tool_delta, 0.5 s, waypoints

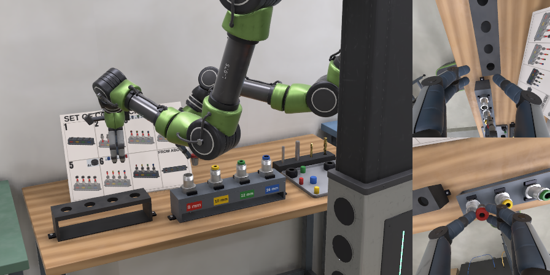R -60 673 1687, 1 100 0, 97 -1 24, 17, tips 0 -18 145, 12 16 147, -12 16 146. L -278 633 1601, 1 100 0, -14 1 99, 41, tips 0 29 145, 12 -28 147, -12 -29 147. Base. Camera 1690, -1 35 94, 100 3 0

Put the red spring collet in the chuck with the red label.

R482470520501500500485t500505498i500494498m500497499 L500500500500500500501t500500500i500500500m500499500 B500500500
